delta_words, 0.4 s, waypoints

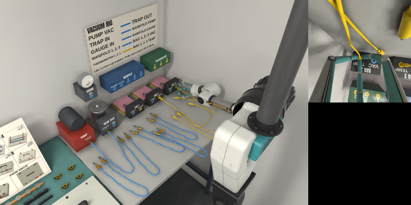R 168 1069 1413, -55 47 69, -83 -32 -45, 8, tips 0 -11 198, 9 6 198, -7 5 198. Base. Camera 1101, 0 64 77, 100 0 0

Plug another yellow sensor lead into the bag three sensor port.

R left 2 up 1 away 3 open 3t500517493i478485489m520488490
